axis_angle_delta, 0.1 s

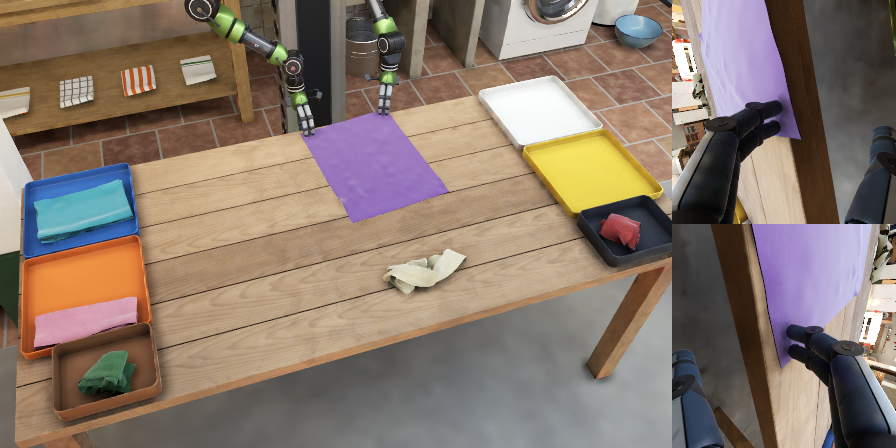R 250 -125 5, 79 3 -61, 61 2 79, 91, tips 0 -97 132, 12 11 147, -12 11 147. L 228 164 6, 70 -37 -61, -54 29 -79, 90, tips 0 97 132, 12 -10 147, -12 -10 146. Base. Camera 1872 -564 1393, -64 21 -74, 32 95 0

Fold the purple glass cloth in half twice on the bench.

right position: -1.5 0.0 0.0; rotation: -0.24 0.97 -0.08 0.1; gripper: 9.0; thumb: 0.0 0.0 0.0; index: 0.0 -0.1 0.0; middle: 0.0 -0.1 0.0
left position: 0.0 0.0 0.0; gripper: 8.9; thumb: 0.0 0.0 0.0; index: 0.0 0.1 0.0; middle: 0.0 0.0 0.0
base: 0.0 0.0 0.0
